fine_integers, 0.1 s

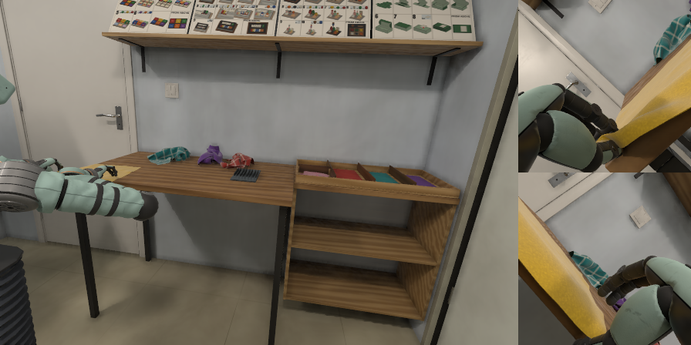R 602 -118 802, 68 -6 -73, 73 8 68, 48, tips 13 9 105, 18 70 105, 4 70 105. L 597 113 812, 66 0 -75, -75 0 -66, 0, tips 12 -34 103, 20 -42 104, 3 -43 104. Base. Camera -320 -870 1158, 95 13 -27, 15 -99 6
60222,-11766,80216,17075,18001,6161,4828,1254,913,10453,1814,6989,10501,385,7012,10502,59745,11270,81232,-18074,18048,-6767,0,1233,-3405,10344,2018,-4195,10446,312,-4280,10392,0,0,0

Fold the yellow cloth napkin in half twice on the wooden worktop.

60071,-11623,80237,17194,18037,6250,4757,1267,979,10453,1814,6889,10501,389,7011,10501,59767,11241,81181,-18086,18076,-6761,0,1510,-5073,9630,1637,-3212,9947,384,-3871,10208,5,2,-1
